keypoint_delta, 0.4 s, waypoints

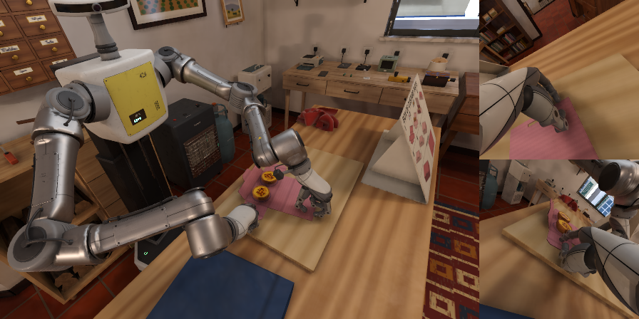R -30 581 407, 13 97 19, 56 -23 80, 0, tips 27 86 102, 32 126 128, 5 44 71, -11 41 63. L 169 564 444, -13 99 -4, -90 -10 43, 7, tips 17 -34 122, 18 -68 124, 7 -47 80, -11 -43 72. Base. Camera 581, -5 61 79, 100 8 0

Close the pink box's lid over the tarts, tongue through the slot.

R503518506487502482488506483t500500500i496464509m500500499r500500500 L498499501503501498494500502t500500500i500505498m500499500r500500500 B500500500
